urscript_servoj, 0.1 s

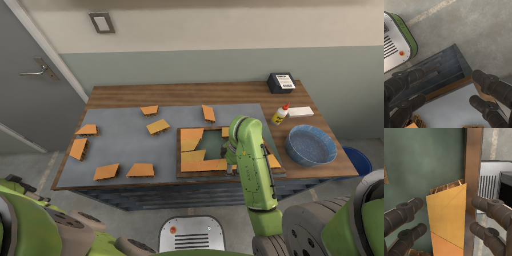R joints -6 -57 86 83 122 146 -53, 348 -168 66, 0 0 -100, -100 -2 0, 57, tips 18 -37 147, 18 36 146, -18 36 146, -18 -36 147. L joints 66 -32 90 60 74 -163 -111, 228 526 119, 0 0 -100, 48 88 0, 56, tips 18 36 146, 18 -36 146, -18 -36 147, -18 37 147. Torso joints 754. Base. Head -3 56. Camera 102 -2 708, 56 -3 -83, -5 -100 0
servoj([-0.1087, -0.9945, 1.4966, 1.4484, 2.1234, 2.5440, -0.9276]) # right
rq_move(140) # right
set_thumb([0.018, -0.037, 0.147]) # right
set_index([0.018, 0.036, 0.146]) # right
set_middle([-0.018, 0.036, 0.146]) # right
set_ring([-0.018, -0.036, 0.147]) # right
servoj([1.1502, -0.5584, 1.5747, 1.0419, 1.2912, -2.8520, -1.9368]) # left
rq_move(143) # left
set_thumb([0.018, 0.036, 0.146]) # left
set_index([0.018, -0.036, 0.146]) # left
set_middle([-0.018, -0.036, 0.147]) # left
set_ring([-0.018, 0.037, 0.147]) # left
set_torso([0.754])
set_base([0.000, 0.000, 0.0000])
set_head([-0.0458, 0.9798])

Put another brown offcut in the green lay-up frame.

servoj([-0.1105, -0.9877, 1.5171, 1.4586, 2.0512, 2.6330, -0.9980]) # right
servoj([1.1502, -0.5582, 1.5688, 1.0453, 1.2833, -2.8435, -1.9453]) # left
rq_move(142) # left
set_thumb([0.018, 0.035, 0.147]) # left
set_index([0.018, -0.037, 0.146]) # left
set_torso([0.755])
set_base([0.000, 0.000, 0.0001])
